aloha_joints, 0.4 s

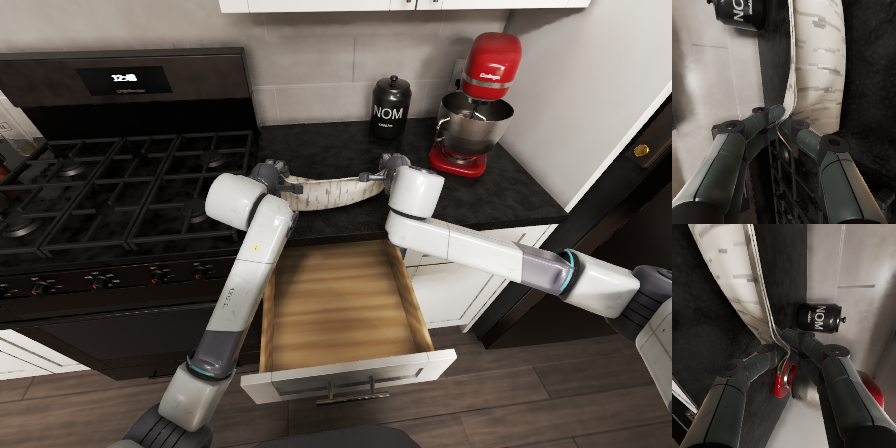R joints 55 48 -68 116 4 -72 76, 666 -210 1070, 88 -8 -47, 47 -4 88, 0, tips 0 -6 146, 12 5 147, -12 5 147. L joints 24 -3 -30 108 -9 -67 17, 667 51 1070, 86 -23 -46, -45 12 -89, 0, tips 0 4 146, 12 -6 147, -12 -8 148. Torso joints 305. Camera 114 -12 1484, 68 -9 -73, -12 -99 1
[0.427, -0.048, -0.524, 1.889, -0.165, -1.173, 0.302, 0.00, 0.000, 0.004, 0.146, 0.012, -0.006, 0.147, -0.012, -0.008, 0.148, 0.951, 0.837, -1.194, 2.028, 0.067, -1.252, 1.333, 0.00, 0.000, -0.006, 0.146, 0.012, 0.005, 0.147, -0.012, 0.005, 0.147, 0.305]

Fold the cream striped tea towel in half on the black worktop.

[0.682, -0.091, -0.463, 1.685, -0.065, -1.210, 0.271, 0.00, 0.000, -0.017, 0.134, 0.012, 0.010, 0.139, -0.012, 0.008, 0.140, 1.112, 0.721, -1.150, 1.838, 0.223, -1.230, 1.197, 0.00, 0.000, 0.025, 0.125, 0.012, -0.020, 0.133, -0.012, -0.022, 0.132, 0.305]
